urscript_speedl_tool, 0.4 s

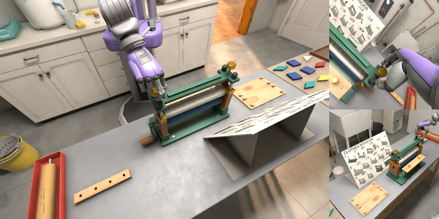R -52 315 349, -1 100 0, 59 1 -81, 47, tips 15 17 122, 23 78 123, 6 79 123, -8 31 78, -18 32 70. Base. Camera 586, -6 76 65, 100 7 0

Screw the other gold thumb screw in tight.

speedl(in_tool([-0.002, 0.001, 0.000, 0.01, -0.01, -1.17]), a=5)
rq_move(127)
set_thumb([0.000, 0.000, 0.000])
set_index([0.000, 0.000, 0.000])
set_middle([0.000, 0.000, 0.000])
set_ring([0.000, 0.000, 0.000])
set_little([0.000, 0.000, 0.000])
set_base([0.000, 0.000, 0.000])
